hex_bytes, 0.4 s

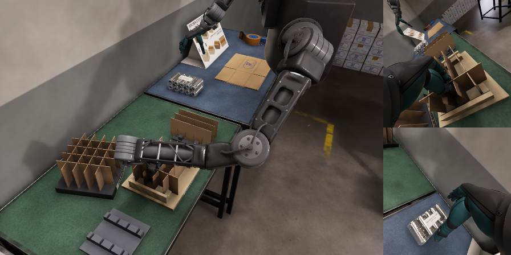R 27 631 1393, 0 100 0, -100 0 3, 96, tips 15 -12 123, 21 106 124, 4 106 125, -13 107 122. L -112 772 687, -1 100 4, -44 3 -90, 0, tips 15 -39 124, 24 -51 126, 6 -51 126, -10 -43 56. Camera 1678, 2 64 77, 100 -3 0

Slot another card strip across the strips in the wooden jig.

8008008008008008000008008008008008008008008008008008008008078067F1800800800F357ED8C582F81678881280D77082B800800800
